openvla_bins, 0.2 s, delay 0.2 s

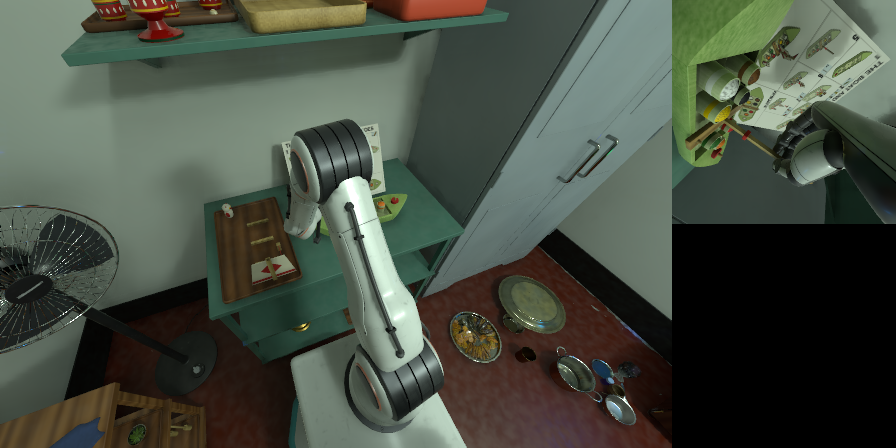R 84 -138 918, 93 -24 27, -36 -65 67, 4, tips 21 52 176, 34 78 177, 9 76 177, -14 61 79, -31 59 72. Base. Camera 788, 0 -65 -76

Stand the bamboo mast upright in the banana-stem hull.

128 129 129 128 128 128 0 128 128 128 128 128 128 128 128 128 128 128 128 128 128 128 128 128 128
